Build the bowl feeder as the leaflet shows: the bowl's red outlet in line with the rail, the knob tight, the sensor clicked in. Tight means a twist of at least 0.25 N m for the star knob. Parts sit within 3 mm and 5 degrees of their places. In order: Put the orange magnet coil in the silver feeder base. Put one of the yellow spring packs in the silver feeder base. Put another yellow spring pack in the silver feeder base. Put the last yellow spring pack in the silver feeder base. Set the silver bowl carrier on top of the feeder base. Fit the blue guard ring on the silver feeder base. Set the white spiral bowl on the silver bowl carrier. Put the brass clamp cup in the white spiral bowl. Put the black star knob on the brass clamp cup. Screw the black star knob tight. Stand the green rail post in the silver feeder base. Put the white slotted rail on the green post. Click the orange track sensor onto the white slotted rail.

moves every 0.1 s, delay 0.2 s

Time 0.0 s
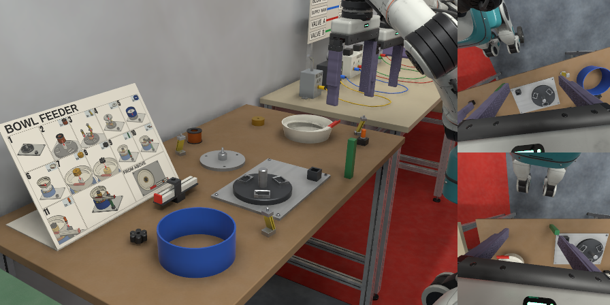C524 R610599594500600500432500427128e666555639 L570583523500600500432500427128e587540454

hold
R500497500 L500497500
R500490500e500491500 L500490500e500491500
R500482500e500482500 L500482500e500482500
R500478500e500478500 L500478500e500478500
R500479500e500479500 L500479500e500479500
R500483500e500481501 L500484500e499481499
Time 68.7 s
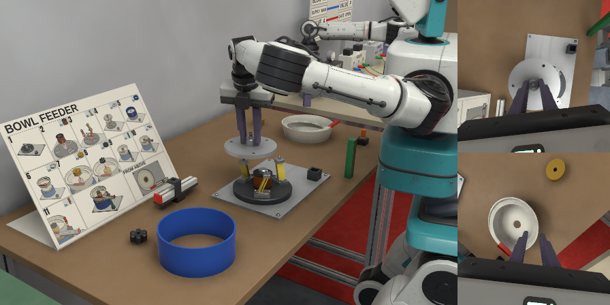C524 R572640684498597474507526596030e645573677 L517626561509596525594500467027e526554471

L516504485500499501500
L517505484
L513506488499500500500
L508507493
L503507497
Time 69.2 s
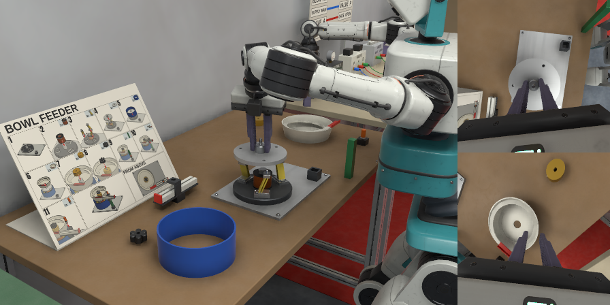C524 R572640684498597474507526596030e645573677 L524629555507597525595501468027e528554465

L501507499
L501507500
L500506500
L500503499
hold
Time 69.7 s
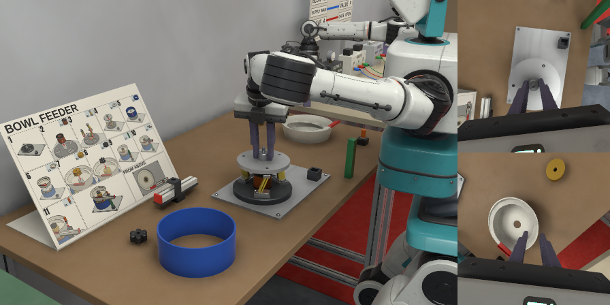C524 R572640684498597474507526596030e645573677 L525633554508597524595500468027e528556464

hold
hold
L500501500500500500519
hold
hold
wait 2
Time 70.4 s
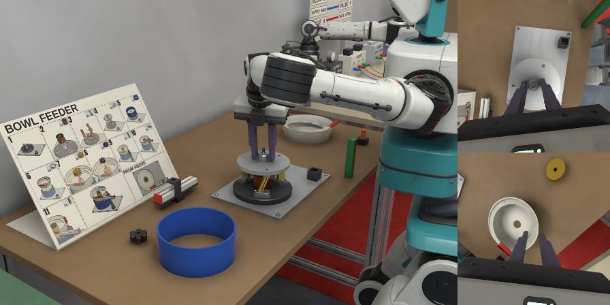C524 R572640684498597475507526596030e645573677 L525634554508597525595501468045e528557463

hold
L500495500
L500487500
L499477498500501500484e504490498
L496468495499504500500e506486497
L488474484498511501500
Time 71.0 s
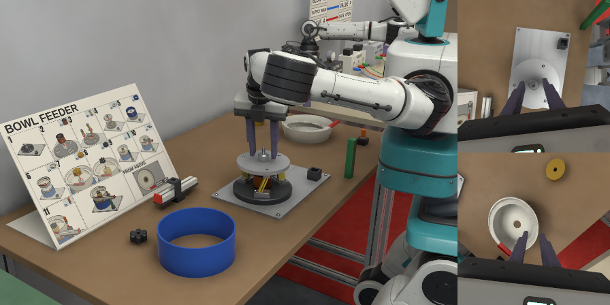C524 R572640684498597474507526596030e645573677 L525630554508597524595500468046e528556463

L477493469496521502500
L468507459495527503500
L466512456494529503500
L466513456494529504500e502508490
L466514456495529505500e503506490
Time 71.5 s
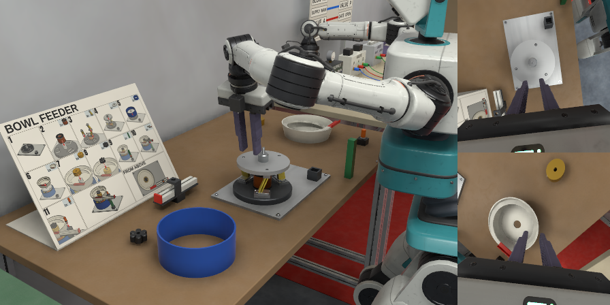C524 R572640684498597474507526596030e645573677 L514624539511598516579501438030e531556458

L465513457496529506500
L464513457496529506500
L465512458497528506500
L467511461498527506500
L473509468498523506500
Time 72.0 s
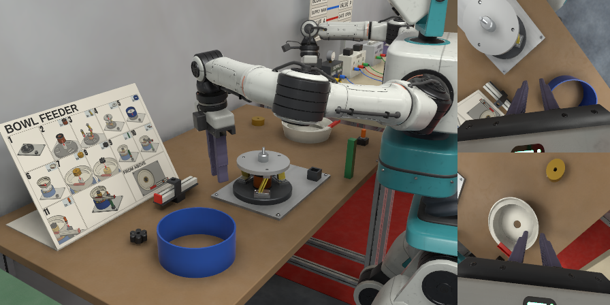C524 R572640684498597474507526596030e645573677 L495631515507600503534500406030e532561452

L481506478499516505500
L489503488499509503500
L495502495
hold
hold
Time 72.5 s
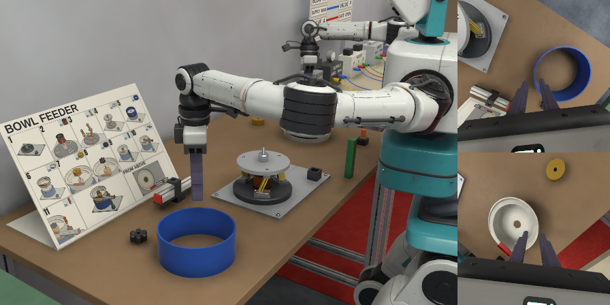C524 R572640684498597474507526596030e645573677 L485635502500600500504500400030e535565447

hold
hold
L500505500
L500511500500501500500e500500500
L501517500
L500518501
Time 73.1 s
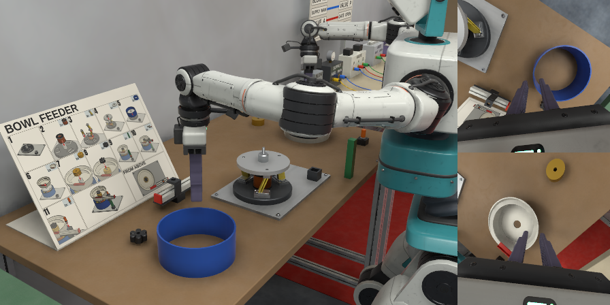C524 R572640684498597474507526596030e645573677 L484635502500600500504500400030e535565447

L500516500
L500512500
L500507500
hold
L500500500
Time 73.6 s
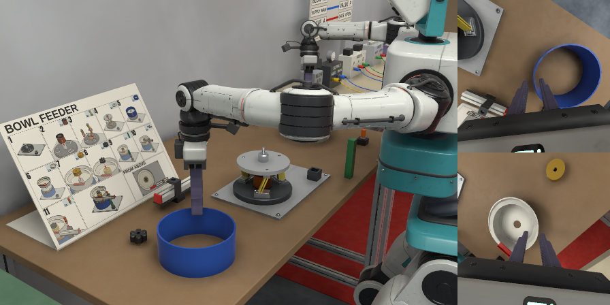C524 R572640684498597475507526596030e645573677 L485644503500600500503500400030e534567447

L500500500500500500470
hold
hold
hold
hold
hold
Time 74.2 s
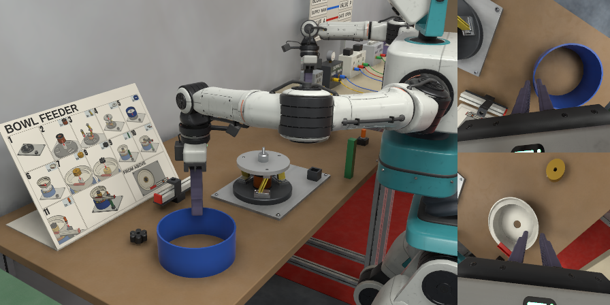C524 R572640684498597474507526596030e645573677 L485645503500600500503500400006e534567447

L500498500
L500490500
L500480500
L500475500
L500476500
L500486500
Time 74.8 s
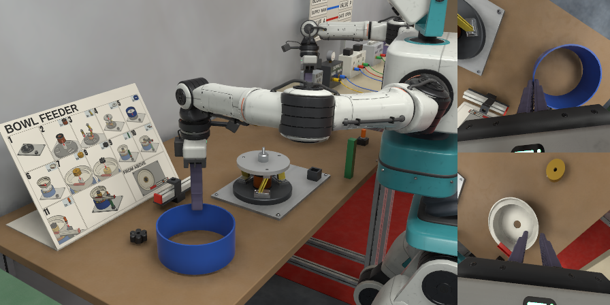C524 R572640684498597475507526596030e645573677 L485641502500600501503501400003e535566446

hold
L500499500
hold
L501498501499499500500
L503492506499494500500
L505485512499487500500
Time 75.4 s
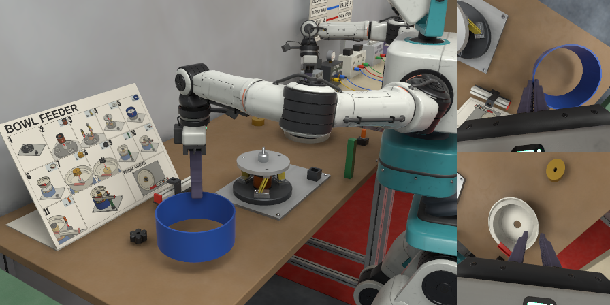C524 R572640684498597475507526596030e645573677 L484635503500600501503501400003e535564446

L509475521498479500500e496485512
L512468527498472500500e495481516
L514464530499468500500e495480518
L514464531499467500500e496480520
L514466531499467500500e496479522
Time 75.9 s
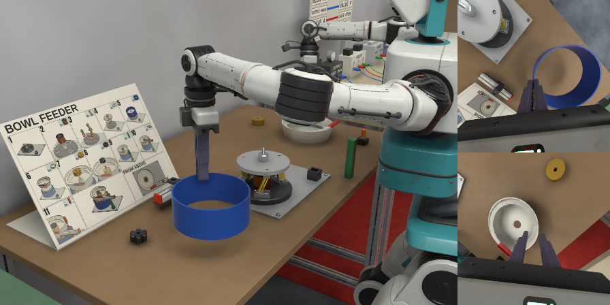C524 R572640684498597475507526596030e645573677 L488625511500600499534499406003e533559451

L514469532499467500500e497480523
L514475532499467500500e497481525
L514481532499467499500e498484524
L514488532500467499500e498486523
L514494531500468499500e499488522
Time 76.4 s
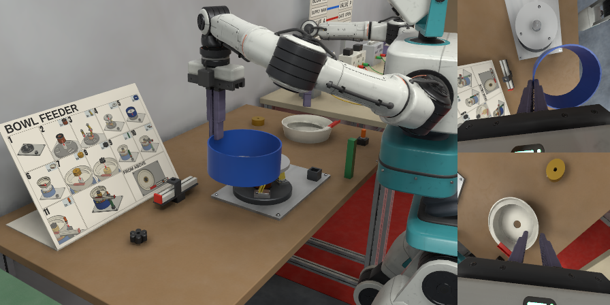C524 R572640684498597475507525596030e645573677 L496608529500600499584499445003e531548463

L514500530500468499500e499490522
L513503529500470499500e499493521
L510503523500477499500e499495517
L507502515500485499500e500497511
L503501507500493499500e500499505
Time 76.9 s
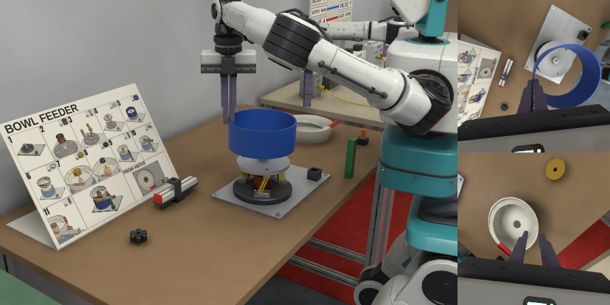C524 R572640684498597475507525596030e645573677 L503606546501600500600499504003e530542476

L501499501500498499500e500500501
Le500500499
L501499500
L500501500
L499509500501500498500
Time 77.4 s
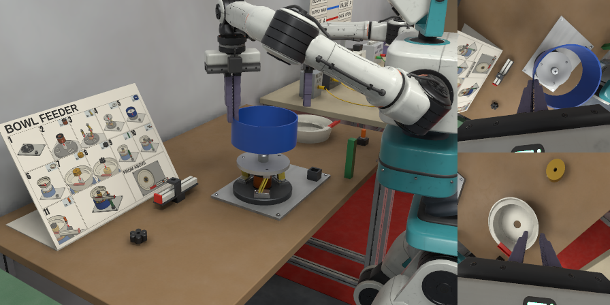C524 R572640684498597475507526596030e645573677 L505606550501600500598499518003e530541479

L498518499
L498527499
L500532499
L501535500
L501535500
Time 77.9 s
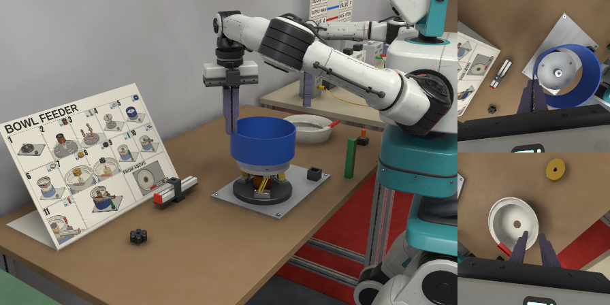C524 R572640684498597474507526596030e645573677 L504616549502600501598498518003e528545478

L501531500500500498500e496510501
L500525500
L501518500
L501513500
L502509500
